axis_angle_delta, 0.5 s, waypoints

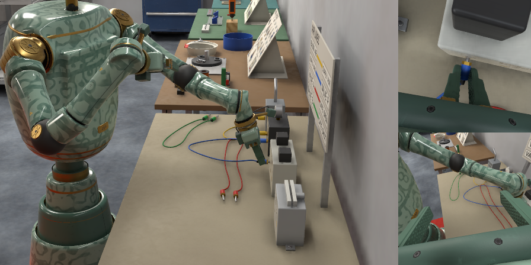R 427 -128 391, -14 91 -40, 97 21 13, 110. L 655 134 53, 35 15 -92, 39 -92 0, 14. Base. Camera 1245 -1532 851, -41 83 -37, 90 44 0

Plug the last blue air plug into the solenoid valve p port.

right position: 0.2 0.0 -0.1; rotation: -0.18 0.97 0.13 0.1
left position: 1.3 0.6 0.0; rotation: 0.50 -0.63 -0.59 0.6; gripper: 0.0
base: 0.1 0.0 0.0
